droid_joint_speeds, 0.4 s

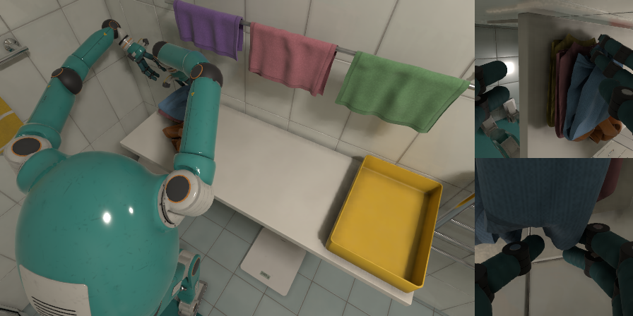R joints 137 27 -106 63 98 -72 -1, 662 14 935, 39 -13 -91, 42 91 6, 14, tips 0 -17 146, 12 15 147, -12 15 147. L joints 109 48 -58 33 -59 92 -90, 683 161 971, -3 -69 -73, -22 -70 68, 75, tips 0 47 146, 12 -46 147, -12 -46 147. Torso joints 385. Base. Camera -203 -448 1667, 58 17 -79, 26 -97 -2

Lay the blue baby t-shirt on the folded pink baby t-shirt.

[-0.01, -0.01, 0.00, -0.03, 0.00, 0.00, -0.01, 0.95, 0.000, 0.011, -0.005, 0.000, -0.008, -0.004, 0.000, -0.006, -0.005, 0.00, 0.00, 0.00, 0.00, 0.00, 0.00, 0.00, 0.40, 0.000, 0.000, 0.000, 0.000, 0.000, 0.000, 0.000, 0.000, 0.000, 0.000, 0.000, 0.000, 0.000]
